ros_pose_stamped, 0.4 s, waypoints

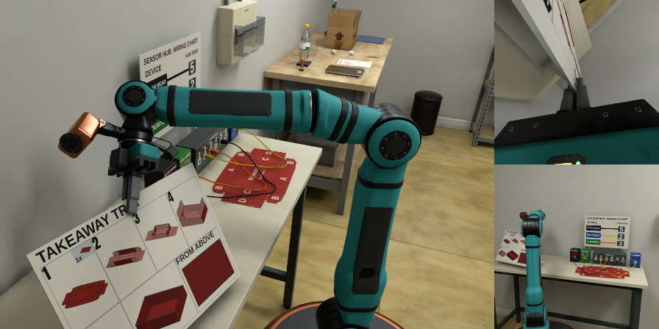R 577 -202 274, 42 56 -71, -27 83 50, 3. Base. Camera 893 516 767, -58 -68 -45, -77 63 5
pose: {position: {x: 0.5766, y: -0.2023, z: 0.2736}, orientation: {x: -0.068, y: 0.923, z: 0.286, w: 0.247}}
gripper: {position: 0.0028}
base: {forward: 0.0000, left: 0.0000, turn_left: 0.000}

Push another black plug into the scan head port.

pose: {position: {x: 0.5243, y: -0.2790, z: 0.2686}, orientation: {x: -0.155, y: 0.911, z: 0.313, w: 0.218}}
gripper: {position: 0.0000}
